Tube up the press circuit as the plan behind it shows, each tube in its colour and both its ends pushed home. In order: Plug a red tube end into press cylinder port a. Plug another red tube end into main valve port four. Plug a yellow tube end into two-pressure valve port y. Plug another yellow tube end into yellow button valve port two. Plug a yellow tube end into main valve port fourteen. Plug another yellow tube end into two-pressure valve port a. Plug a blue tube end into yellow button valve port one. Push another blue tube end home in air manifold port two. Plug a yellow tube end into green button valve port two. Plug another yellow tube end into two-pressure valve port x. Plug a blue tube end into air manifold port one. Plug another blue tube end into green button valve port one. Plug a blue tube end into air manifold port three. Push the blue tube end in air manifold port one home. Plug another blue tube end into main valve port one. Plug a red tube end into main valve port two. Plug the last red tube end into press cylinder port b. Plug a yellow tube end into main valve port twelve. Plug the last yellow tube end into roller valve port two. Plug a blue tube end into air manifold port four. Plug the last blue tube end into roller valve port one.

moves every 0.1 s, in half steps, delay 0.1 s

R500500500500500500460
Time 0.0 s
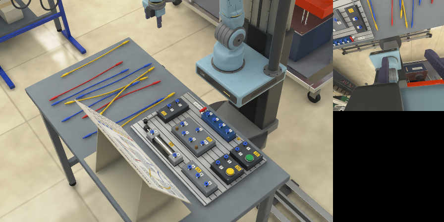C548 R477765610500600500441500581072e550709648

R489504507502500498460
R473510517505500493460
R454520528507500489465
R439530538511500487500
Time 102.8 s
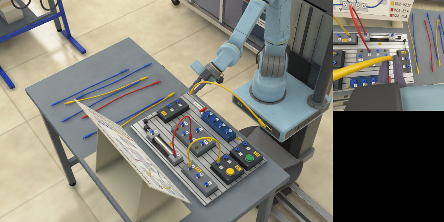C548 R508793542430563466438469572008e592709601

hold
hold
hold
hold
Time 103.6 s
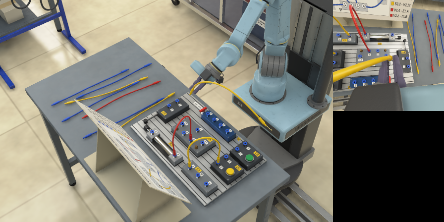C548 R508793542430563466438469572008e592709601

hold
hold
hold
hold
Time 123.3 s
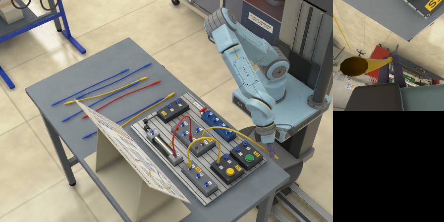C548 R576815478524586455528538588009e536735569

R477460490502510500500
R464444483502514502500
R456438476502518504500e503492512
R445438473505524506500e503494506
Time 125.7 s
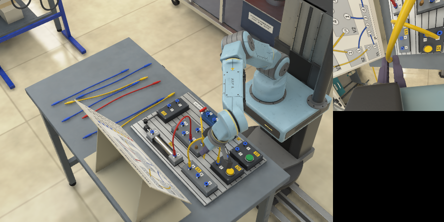C548 R512793468457590513576528558008e548741541

R487542509526508500500
R491536509520506500500
R495524507512504499500e491526485
R496512504506502499500
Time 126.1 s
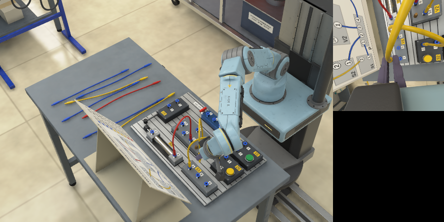C548 R509802470459585532580517558008e548750533

hold
hold
hold
R500512504504500500500
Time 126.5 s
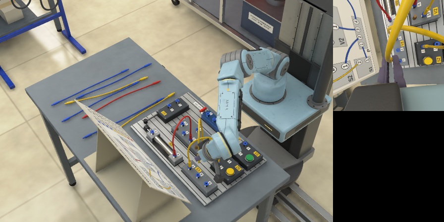C548 R508803471459585535580515558008e546752532

R499526508510500499500e487518491
R497540508516500497500e481534486
R497552510520500496500e478544482
R499556508520502498500e478550480
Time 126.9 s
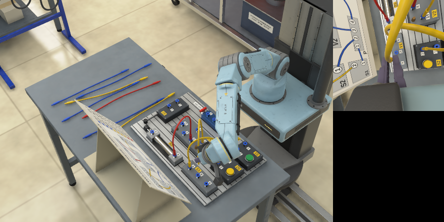C548 R508810472461582542581509559008e543758529

R497556506518502498500e478552480
R496556504512500499500
R498554504506500499500
R500542504
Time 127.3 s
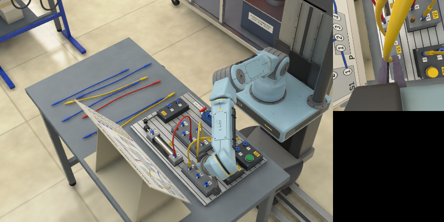C548 R507822474462577551581501559008e539767526

R500528502
R500512502
hold
hold
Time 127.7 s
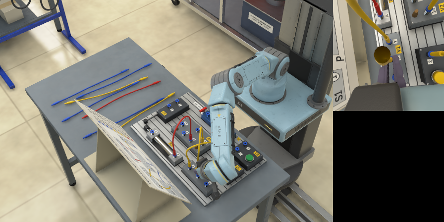C548 R508827474462577552581501558008e539768526

hold
R502504498
R502508498
hold
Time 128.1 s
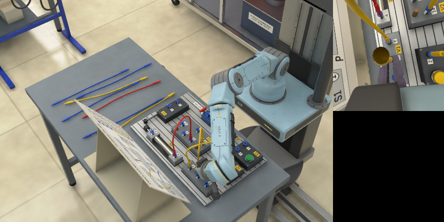C548 R508828474462577551581501559008e539769526

R500504500
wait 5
R498500500
hold
hold
hold
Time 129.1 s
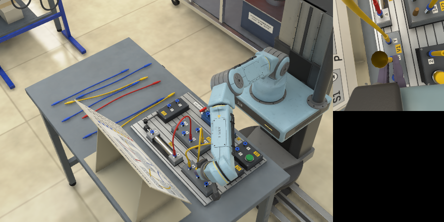C548 R508828474462577551581501558008e538769526

R500504500
R500506502
R500508502e492508503
R500508500
hold
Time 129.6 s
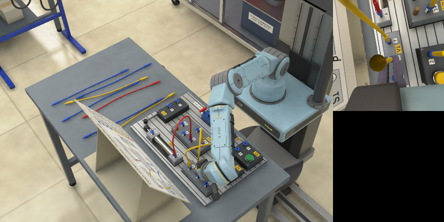C548 R508829474462577551581501559008e538770526

hold
R500512500
R500518500
R500520500
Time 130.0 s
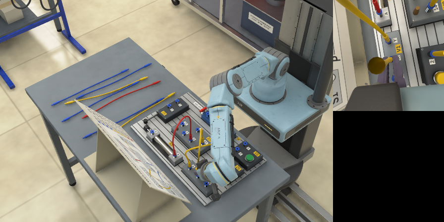C548 R508829474462577552581501558008e538770526

R500522500500500498500
R500524500
R498526500
hold
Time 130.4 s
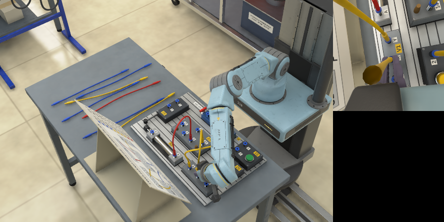C548 R508831474462576552581501559008e538772525

hold
hold
R500512500
R500504500
R500500500
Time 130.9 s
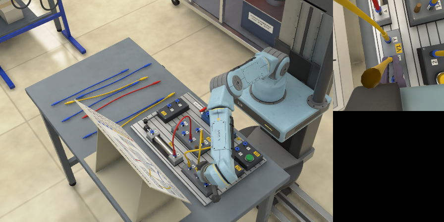C548 R508831474462576552581501559008e538771525

R498496500
hold
hold
R500494500500498500514
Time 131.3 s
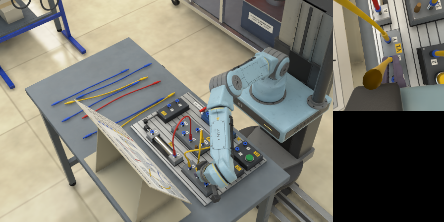C548 R508831474463577552581500558008e537771526

R500494500500498500511
hold
R500502500
R503492494
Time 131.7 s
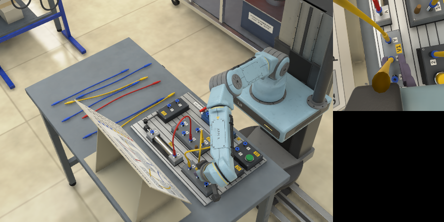C548 R508830474462577551581500559020e537770526

R508474479500498500500
R523456464500492500500
R536446454500484500500
R552446457500476500500
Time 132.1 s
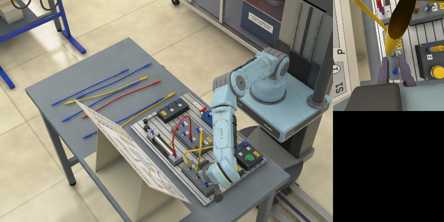C548 R510825470461577550579500561020e541770523

R561456470498472498500e522470502
R567466484498470498500
R570472495498468498500
R567474504498468498500
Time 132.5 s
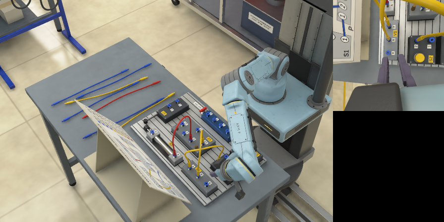C548 R523815463452578540565500576020e548763523

R557472513500468498500
R550472519500470496504e491462535
R542472524500470496500
R535472527499470494500
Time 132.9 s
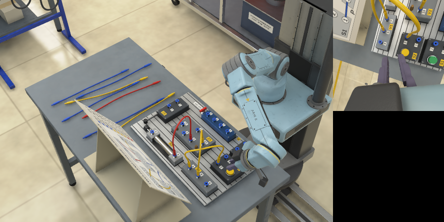C548 R537808466445580525542500591020e547752532

R535472529499470494500
R531474531499470494500
R531476535499470494500e476476548
R528474540499470494500
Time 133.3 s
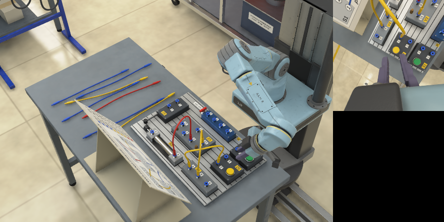C548 R544803471444582513522499598024e545746540

R524474544499470494500
R523474550499468494500
R521474552501468492500e468486561
R515476555501470494500
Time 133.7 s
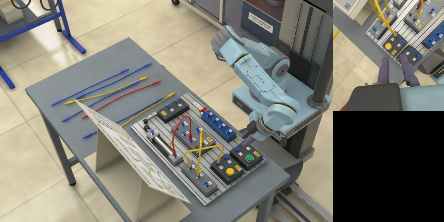C548 R550797481446584499498500600024e539741552

R509478557499474494500
R507480552499478494500e469500559
R504484540502484496500
R502492524502490498500
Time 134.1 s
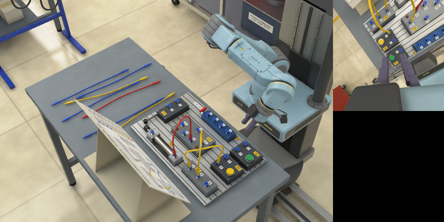C548 R553791494451587487475501597024e531739568

hold
hold
R500500498500500500500
hold
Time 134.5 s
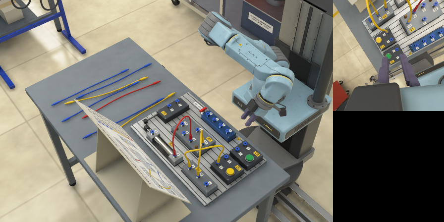C548 R553791496452587486472500596024e531739570

hold
R500502500
R500504500500502500500
R498506498500502502500
R498508498500504502500e510492499
